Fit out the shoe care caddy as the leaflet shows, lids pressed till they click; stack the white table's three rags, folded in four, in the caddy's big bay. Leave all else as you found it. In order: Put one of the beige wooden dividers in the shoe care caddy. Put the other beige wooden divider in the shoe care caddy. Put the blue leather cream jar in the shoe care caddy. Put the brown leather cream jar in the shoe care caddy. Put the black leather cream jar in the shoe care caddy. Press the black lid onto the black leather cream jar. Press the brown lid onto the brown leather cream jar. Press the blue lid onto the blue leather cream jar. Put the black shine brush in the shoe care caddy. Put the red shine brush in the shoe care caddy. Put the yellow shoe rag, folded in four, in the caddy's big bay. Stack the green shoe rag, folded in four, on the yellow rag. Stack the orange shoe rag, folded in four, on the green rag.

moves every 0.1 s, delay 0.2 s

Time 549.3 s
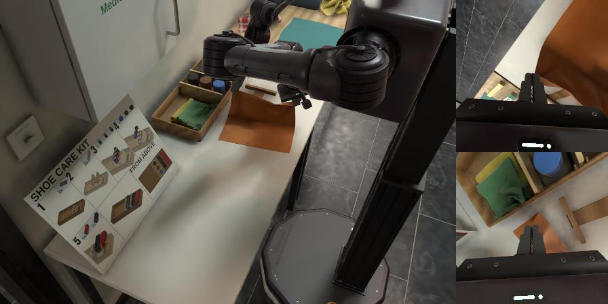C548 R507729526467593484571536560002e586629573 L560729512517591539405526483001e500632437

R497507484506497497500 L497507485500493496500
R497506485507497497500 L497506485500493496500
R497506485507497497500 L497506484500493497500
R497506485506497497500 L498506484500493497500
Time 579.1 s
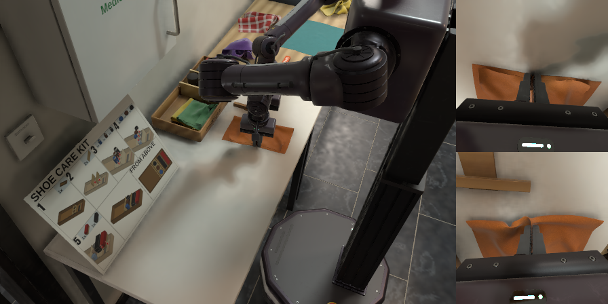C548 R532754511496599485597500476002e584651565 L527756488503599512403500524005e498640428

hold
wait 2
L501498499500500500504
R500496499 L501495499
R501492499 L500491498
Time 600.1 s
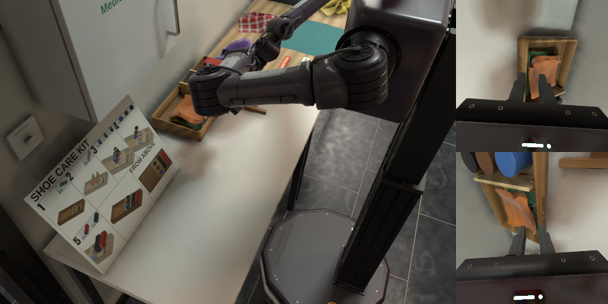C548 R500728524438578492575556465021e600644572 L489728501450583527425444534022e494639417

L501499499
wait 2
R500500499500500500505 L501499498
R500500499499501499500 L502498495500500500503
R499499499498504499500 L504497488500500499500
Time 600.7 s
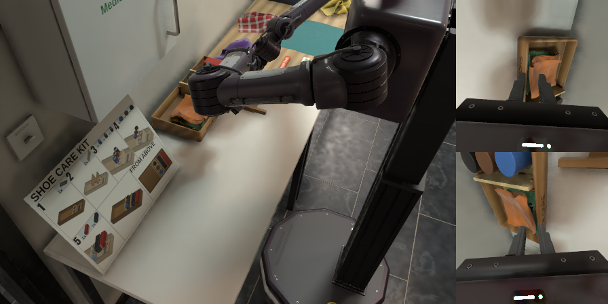C548 R500727524438578492575556465021e600644572 L489727501450583527425444534022e494639418

R497499500498507499509 L506496482500500498508
R496499500497509499500 L509495476500500497500
R496498501496510498505 L510494471500499496508
R496499502496510498500 L511494470500499496500
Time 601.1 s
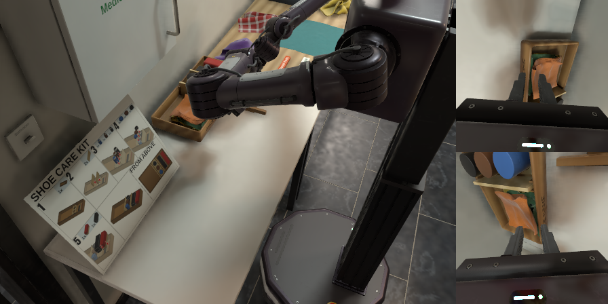C548 R499728524439579493574554459030e599644572 L491726496452583527424445535026e493638414

R495500502496511498504 L511494470500500496505
R495500501496511498500 L511494471501499497500e497492475
R495499501496511498505 L510495471500499497500
R493499501495512498500 L509496474500500497500
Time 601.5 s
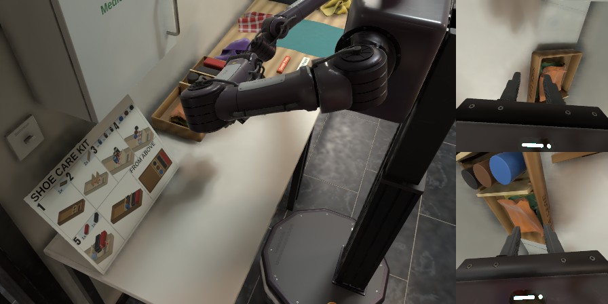C548 R496728525440580498567549444039e597646571 L495724484457586526421450534039e491637402

R491501501495513498504 L507497477500500497504
R488501500495513498500 L505499480500499497500
R487501500495514497504e481506492 L503500481500499497500
R488500500495514497500 L503500481500500497500
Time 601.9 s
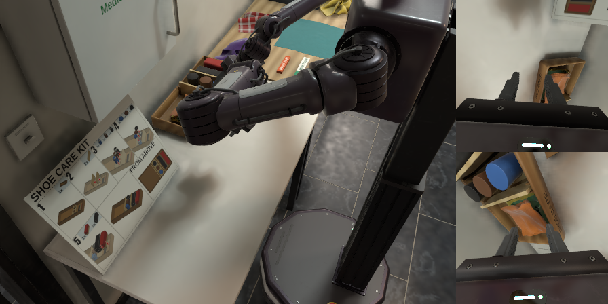C548 R493728526443582503557542429048e593649568 L499722472460588527418453533043e491634391

R488500500495514498505 L504499482500500498500
R488501500495514498500 L504499482500500498500
R488501500494514497504 L504500482500499498504
R488500500494515497500 L504500482500499497500
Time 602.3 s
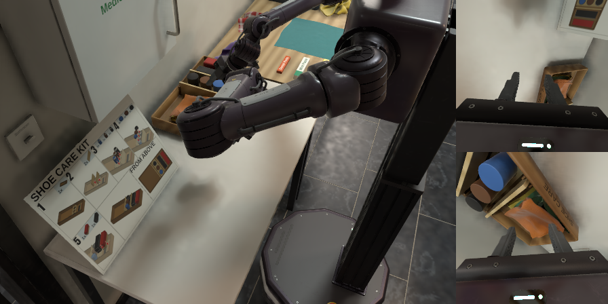C548 R487729526447584508541534415057e586652565 L500722464464589526416457532043e493633382

R488501500495514498505 L504500483500500497505
R488501499495514498500 L504499482500500498500e506493480
R488501500495514497503 L504499482501499498507e508493479
R487501500494514498500 L504500483501499498500e509494480
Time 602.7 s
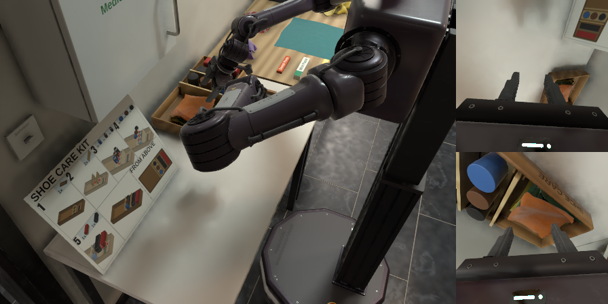C548 R481729526453587511522524406066e579656559 L501722456467591526414460532043e495631372

R486502501494514498500 L504500485500500498500e508496483
R485505502495514497500 L503499488500500498500
R483507503495514498500 L502499491500500498500
R482508503495515498500 L501500492
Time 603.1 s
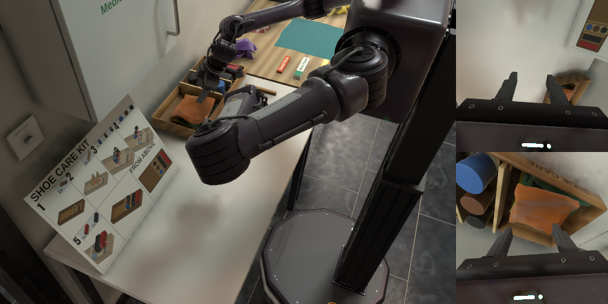C548 R475730527459590513501515401069e572659552 L503722449470592527413462531050e499628363

R481508503495515498503 L501500493500500499500
R481508503494514498500 L502499494500499498500
R482509503494513498500 L501499494
R484508503495512498500 L501499495500500499500
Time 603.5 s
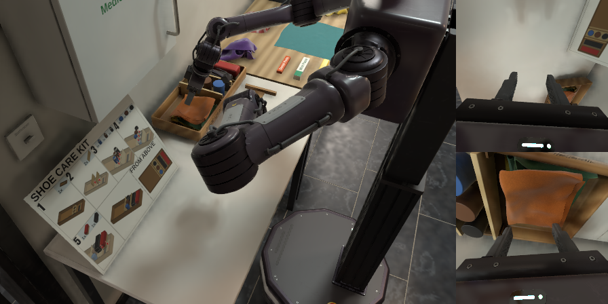C548 R466734528466593514479508402069e563659543 L503722445472592527412465531050e502627358

R487506502496510499500 L502500496
R494503501498506499500 L502500497
R498500501499503500500
hold
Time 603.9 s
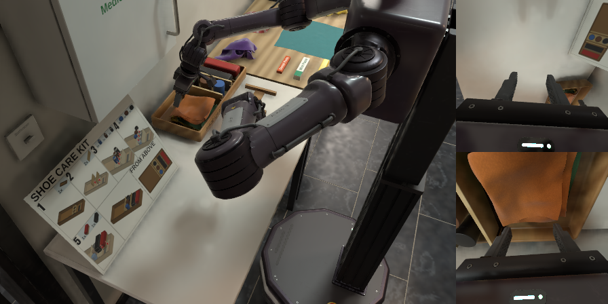C548 R458739529472595513462501408072e553656533 L503722443474593527411466530050e504627356

hold
hold
L501499500
hold
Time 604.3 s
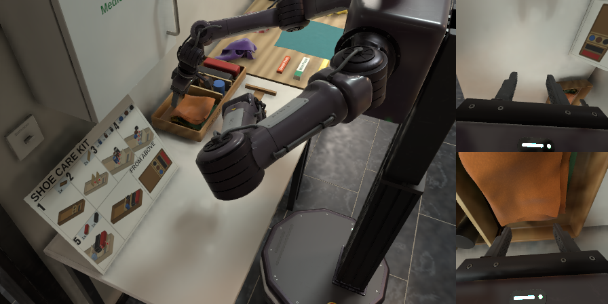C548 R457739529472595512459500409072e552656531 L503722442474593526411466530050e504627355

hold
R503499501 L501499501
hold
R503499501
L502499501
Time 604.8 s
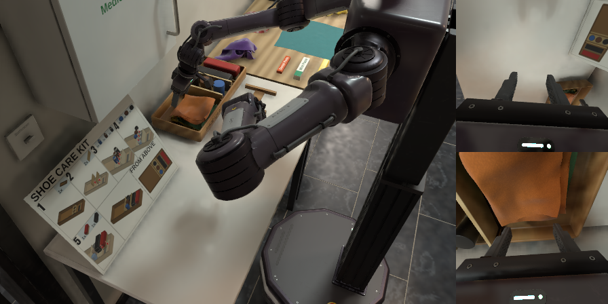C548 R457739529472595513459500409072e552656531 L503722442474593526411466530050e504627355

hold
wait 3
R502500500
R502501500
R502502500
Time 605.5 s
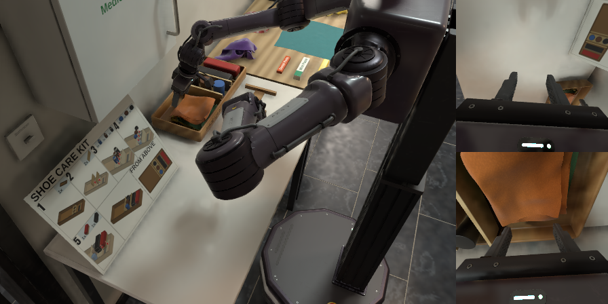C548 R458739529472595513459500409072e552656532 L503722443474593526411466530050e504627356

R502503501
R502503501
R502503500
R502504500
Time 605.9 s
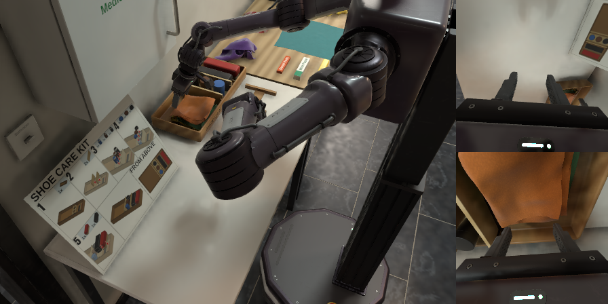C548 R458740530472595513459500409072e552656531 L503722443474593526411466530050e504627356

R502504500
R502503501
R502503501
R502504500
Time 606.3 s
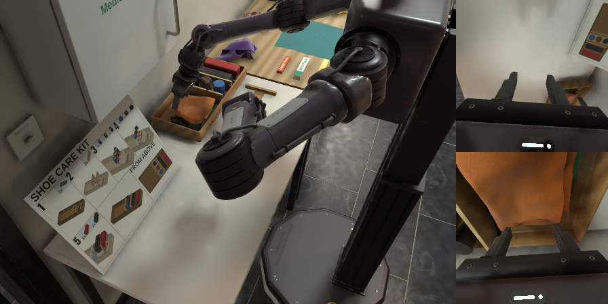C548 R458742529472595513459500409072e552656530 L503722443474593526411466530050e504627356

R502504500
R502503500
R502503500
R502503500
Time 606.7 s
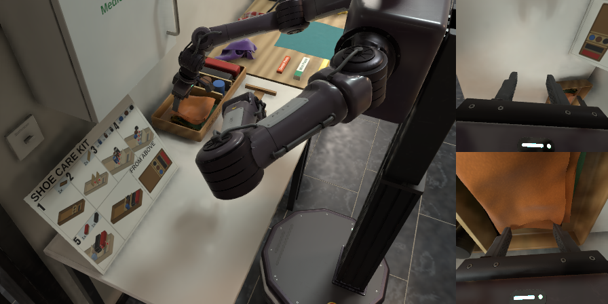C548 R457745530472595512459500409072e551656529 L503722443474593526411466530050e504627356

R502503500
R502503500
R503503501
R503503500
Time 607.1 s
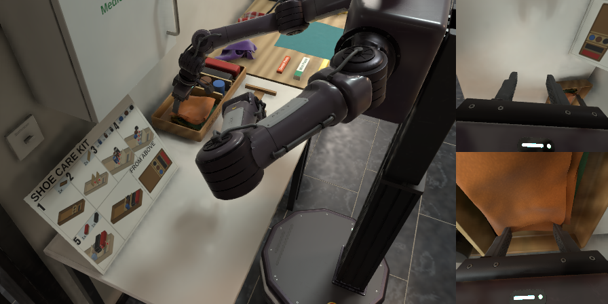C548 R457747529472595513459500409072e551657527 L503722443474593526411466530050e504627356

R502504500
R502504500
R502502500
R503502500
